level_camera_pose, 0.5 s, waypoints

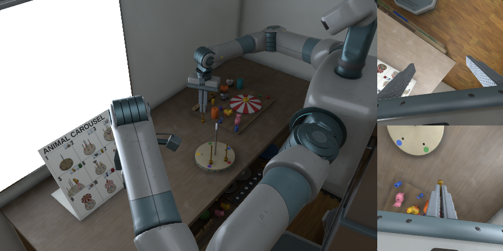R 59 919 1235, 0 100 1, -95 0 30, 4. L -117 664 526, 0 100 0, 6 0 -100, 128. Base. Camera 1818, 0 63 77, 100 1 0
R515730559500600501405500530004 L471666381500600500506500400128 B500500500

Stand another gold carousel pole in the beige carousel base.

R513730522500600500405500530000
